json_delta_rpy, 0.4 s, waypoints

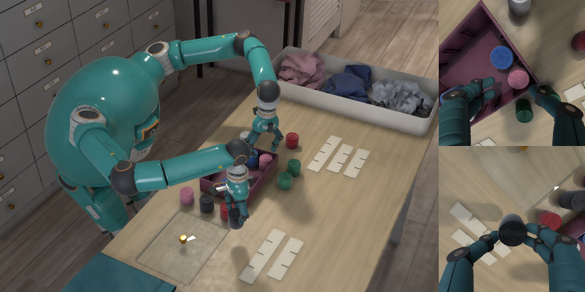R 597 -251 108, -1 2 -100, -70 71 2, 38, tips 0 -28 145, 12 30 146, -12 25 147. L 555 76 94, -4 -3 -100, 72 70 -5, 56, tips 0 37 146, 12 -36 147, -12 -36 146. Base. Camera 1045 -1312 1262, -34 71 -62, 91 41 -2

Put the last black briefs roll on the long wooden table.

{"right": {"position": {"x": 4.0, "y": -10.2, "z": -59.1}, "rotation": {"roll": -0.2, "pitch": -0.2, "yaw": 0.0}, "grip": 0.19, "thumb": {"thumb_x": 0.0, "thumb_y": 10.2, "thumb_z": -2.6}, "index": {"index_x": 0.0, "index_y": -9.1, "index_z": -2.0}, "middle": {"middle_x": 0.0, "middle_y": -7.8, "middle_z": -1.8}}, "left": {"position": {"x": 0.2, "y": 0.4, "z": -0.8}, "rotation": {"roll": 0.0, "pitch": 0.1, "yaw": 0.0}, "grip": 0.45, "thumb": {"thumb_x": 0.0, "thumb_y": 0.3, "thumb_z": 0.0}, "index": {"index_x": 0.0, "index_y": -0.3, "index_z": 0.0}, "middle": {"middle_x": 0.0, "middle_y": -0.3, "middle_z": 0.0}}, "base": {"forward": 0.0, "left": 0.1, "turn_left": 0.0}}
